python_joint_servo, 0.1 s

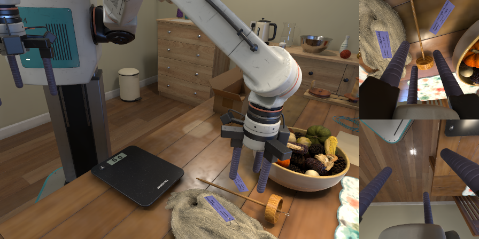R joints 125 22 76 114 92 94 -123, 433 30 241, 0 0 -100, 0 100 0, 116. L joints 124 7 -38 77 52 -65 12, 631 548 94, 0 0 -100, -68 73 0, 60. Torso joints 654. Camera 1023 308 463, -87 16 -47, 16 99 4
right.servo_j([2.177, 0.388, 1.333, 1.990, 1.599, 1.638, -2.152])
right.gripper.move(0.116)
left.servo_j([2.161, 0.115, -0.665, 1.349, 0.901, -1.142, 0.215])
left.gripper.move(0.060)
torso.move(0.654)

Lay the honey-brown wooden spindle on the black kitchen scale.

right.servo_j([2.176, 0.387, 1.333, 1.989, 1.599, 1.638, -2.153])
left.servo_j([2.144, 0.124, -0.659, 1.341, 0.900, -1.130, 0.210])
left.gripper.move(0.056)
